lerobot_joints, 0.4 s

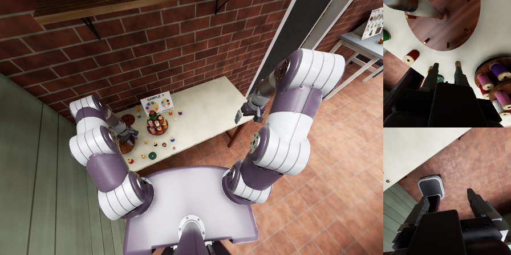R joints 25 16 24 105 0 35 -25, 385 -340 1132, 0 0 -100, 0 -100 0, 94. L joints 26 58 26 75 8 26 27, 433 353 905, -5 -9 -99, 87 -50 0, 40. Torso joints 880. Base. Camera 10 -7 1740, 51 -5 -86, -10 -100 0
{"right_j1.pos": 25.0, "right_j2.pos": 15.9, "right_j3.pos": 23.7, "right_j4.pos": 104.9, "right_j5.pos": 0.0, "right_j6.pos": 35.5, "right_j7.pos": -25.0, "right_grip.pos": 100, "left_j1.pos": 25.7, "left_j2.pos": 58.1, "left_j3.pos": 26.2, "left_j4.pos": 74.8, "left_j5.pos": 7.9, "left_j6.pos": 26.0, "left_j7.pos": 27.1, "left_grip.pos": 43, "t1.pos": 880.0, "forward.pos": 0.0, "left.pos": 0.0, "turn_left.pos": 0.0}

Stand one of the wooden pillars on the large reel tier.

{"right_j1.pos": 25.1, "right_j2.pos": 15.8, "right_j3.pos": 23.7, "right_j4.pos": 105.0, "right_j5.pos": 0.0, "right_j6.pos": 35.5, "right_j7.pos": -25.1, "right_grip.pos": 100, "left_j1.pos": 27.7, "left_j2.pos": 69.3, "left_j3.pos": 21.4, "left_j4.pos": 64.1, "left_j5.pos": 29.9, "left_j6.pos": 43.5, "left_j7.pos": 30.1, "left_grip.pos": 43, "t1.pos": 880.0, "forward.pos": 0.0, "left.pos": -0.1, "turn_left.pos": 0.0}
